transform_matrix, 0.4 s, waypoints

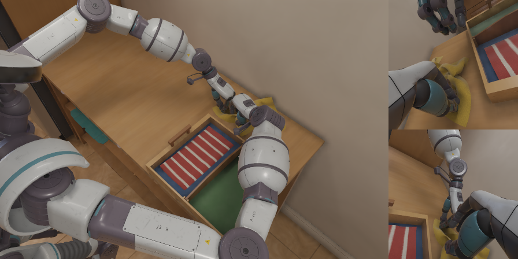R 762 -256 140, 14 26 -96, 47 83 29, 30, tips 21 33 153, 29 83 154, 6 84 155. L 835 -124 21, 1 -3 -100, -31 95 -3, 0, tips 21 -55 153, 30 -65 155, 6 -60 154. Base. Camera 104 -692 1114, 41 42 -81, 71 -71 -1
right matrix: -0.873 0.468 0.139 0.762 0.488 0.833 0.260 -0.256 0.006 0.295 -0.956 0.140; gripper: 0.030; thumb: 0.021 0.033 0.153; index: 0.029 0.083 0.154; middle: 0.006 0.084 0.155
left matrix: -0.950 -0.312 0.012 0.835 -0.312 0.950 -0.028 -0.124 -0.003 -0.030 -1.000 0.021; gripper: 0.000; thumb: 0.021 -0.055 0.153; index: 0.030 -0.065 0.155; middle: 0.006 -0.060 0.154
base: 0.000 0.000 0.000

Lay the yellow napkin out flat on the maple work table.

right matrix: -0.827 0.516 0.225 0.804 0.563 0.758 0.330 -0.259 0.000 0.399 -0.917 0.090
left matrix: -0.950 -0.311 0.012 0.836 -0.312 0.950 -0.027 -0.124 -0.003 -0.029 -1.000 0.017; thumb: 0.024 -0.079 0.143; index: 0.029 -0.048 0.148; middle: 0.007 -0.053 0.150
